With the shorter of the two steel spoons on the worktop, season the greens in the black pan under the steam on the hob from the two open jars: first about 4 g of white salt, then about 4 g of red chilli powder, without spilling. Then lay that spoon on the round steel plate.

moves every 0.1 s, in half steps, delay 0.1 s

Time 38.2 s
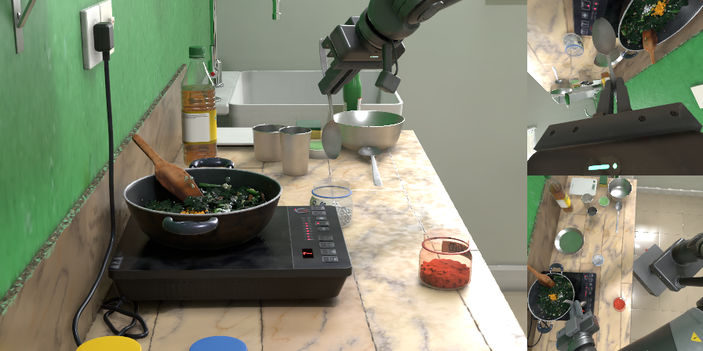C517 R532565590456569557416491446008e636511618

R612518499489532485500
R608528496489530485500
R598542498491526487500
R588554499493522490500
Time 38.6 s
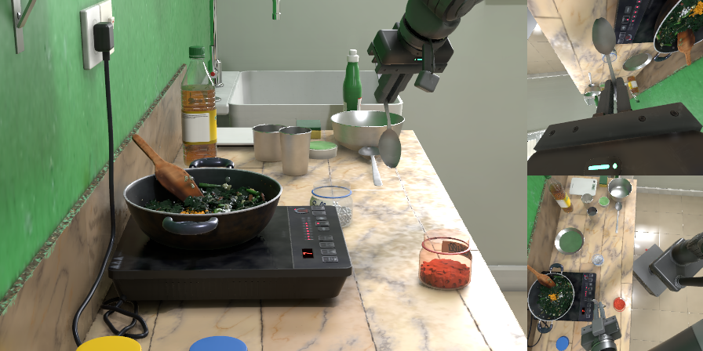C517 R554569590474577558406495465008e643506620

R576568499496516492500
R562574498498510494500
R550576495498504496500
R538570496
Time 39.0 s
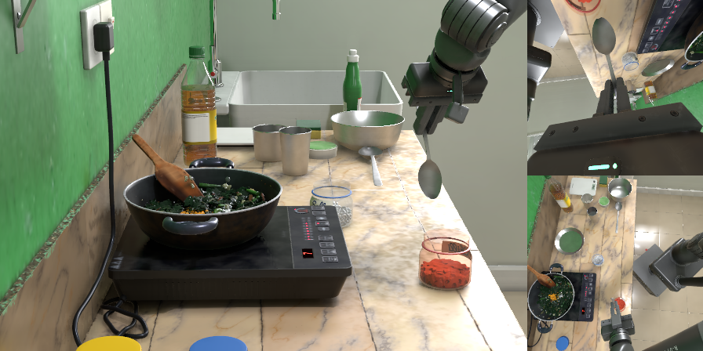C517 R568583590484580558403499474008e647504621

R526552496498502498500
R516534497
R506514500
hold
